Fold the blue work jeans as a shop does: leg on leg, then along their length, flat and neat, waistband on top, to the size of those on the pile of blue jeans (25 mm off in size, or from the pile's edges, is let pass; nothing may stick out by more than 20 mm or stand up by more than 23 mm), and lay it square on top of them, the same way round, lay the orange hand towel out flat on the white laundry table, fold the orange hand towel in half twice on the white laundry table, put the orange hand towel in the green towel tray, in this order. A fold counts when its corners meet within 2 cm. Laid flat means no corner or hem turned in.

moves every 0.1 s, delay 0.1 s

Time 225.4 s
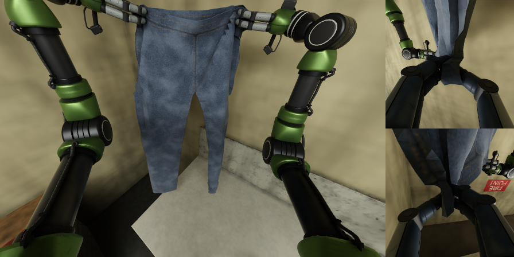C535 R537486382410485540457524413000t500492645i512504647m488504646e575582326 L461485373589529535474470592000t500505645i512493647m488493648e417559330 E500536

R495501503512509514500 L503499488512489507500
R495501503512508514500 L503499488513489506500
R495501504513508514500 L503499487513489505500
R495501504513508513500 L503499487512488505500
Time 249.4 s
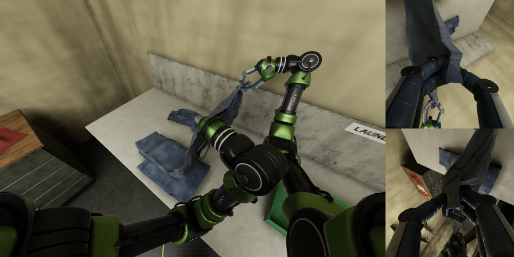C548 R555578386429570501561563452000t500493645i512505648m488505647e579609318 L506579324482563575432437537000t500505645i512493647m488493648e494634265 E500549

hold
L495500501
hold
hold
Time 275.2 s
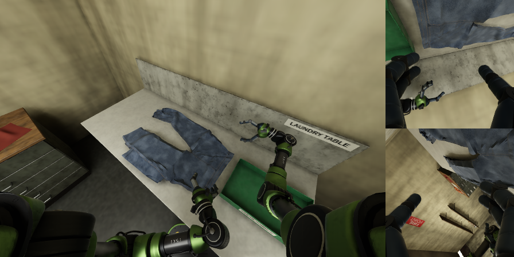C548 R577653380410534528505571430089t500446646i512553647m488552647e578643281 L512661306518563575419466548090t500554646i512447647m488447647e433656242 E500549

R498493493492510522500 L494501517497494485500
R498493494492509522500 L494501516498494485500
R498493494492508523500 L494502515498493485500
R498493494493507523500 L494501515498493485500
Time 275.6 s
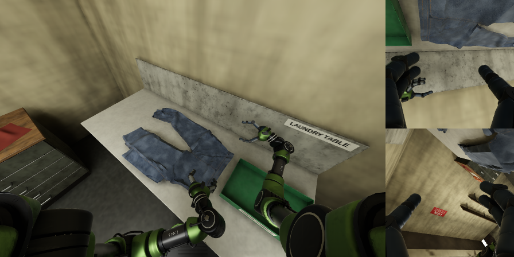C548 R577651379408514536481563425089t500446646i512553647m488553647e574647275 L511661312524562574412483543090t500554646i512447647m488447647e432656241 E500549

R497494493493507523500 L495501515498493485500
R497494494493506523500 L495501515498493485500
R497495494492506523500 L495501515498493486500
R498494494493505523500 L495501515498493486500
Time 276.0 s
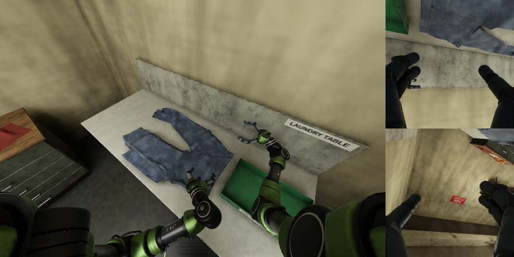C548 R576649377410493542460549422089t500446646i512553647m488553647e570650270 L510662317529560575407499536090t500554646i512447647m488447647e432656240 E500549

R498494494493505523500 L495501516498492485500
R498495494493504524500 L495501515498492485500
R497495494493503524500 L495501515498492485500
R497495494494503524500 L495501514498492486500
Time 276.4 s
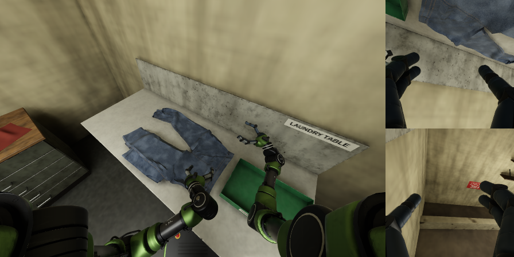C548 R576647376416474548446530422089t500446646i512553647m488553647e566652264 L509662323532557576405516528090t500554646i512447647m488447647e433656239 E500549

R496495494494503524500 L494501514499492486500
R497495494494502524500 L493501514499491486500
R497495494494501524500 L493501514498491485500
R497496494494501524500 L493501513498491485500
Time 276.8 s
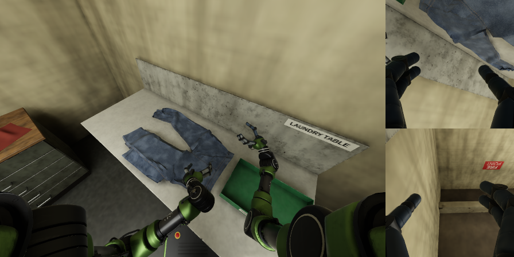C548 R575645374427456552438508422089t500446646i512553647m488553647e561654259 L507662328533553578407531518090t500554646i512447647m488447647e433656239 E500549

R497496495495501523500 L494501512498492486500
R497498496496501517500 L495501508499494490500
hold
hold
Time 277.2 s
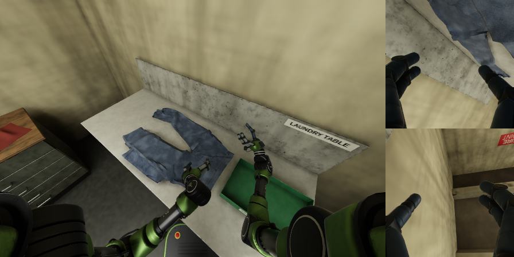C548 R575645373440443556438489422089t500446646i512553647m488553647e557655254 L506663332534550580411545510090t500554646i512447647m488447647e434656239 E500549

hold
hold
R499498498499500507500 L497500503499497495500
R498497496497499515500 L495501508499494490500
R497496495496499521500 L494501511499492487500
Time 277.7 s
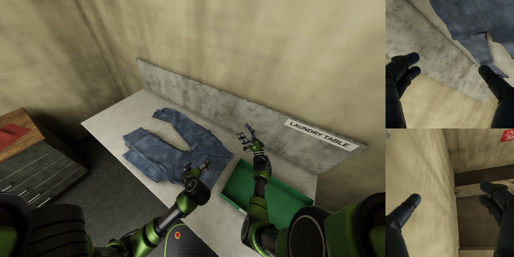C548 R575644373442441556438487423089t500446646i512553647m488553647e557655253 L505663333534550580412546509090t500554646i512447647m488447647e434656239 E500549

R497496494495499524500 L493501512498491486500
R497496494495499525500 L493501512498490485500
R497496494495499525500 L493501512498490485500
R496497495495499524500 L493501511498490485500
